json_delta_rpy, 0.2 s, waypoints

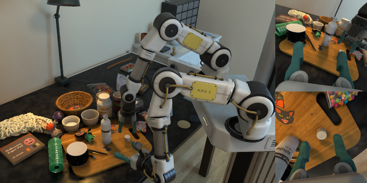R 432 -108 835, 0 0 -100, -100 1 0, 50. L 446 76 884, 63 -77 -14, -78 -63 0, 72. Camera 485 818 1598, -8 -85 -52, -100 8 4

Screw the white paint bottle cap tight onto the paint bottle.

{"right": {"position": {"x": -0.5, "y": 0.2, "z": -4.8}}, "left": {"position": {"x": 0.0, "y": 0.0, "z": -0.1}}}
